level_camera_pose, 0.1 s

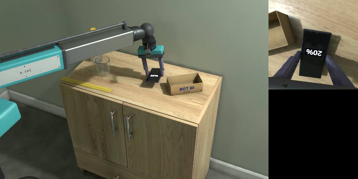R 63 1093 1483, 14 99 0, -96 14 26, 72. Camera 1943, -3 63 78, 100 4 0
R516773621514599500404514526072

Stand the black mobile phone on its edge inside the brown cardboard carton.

R514771618521597490403522514062
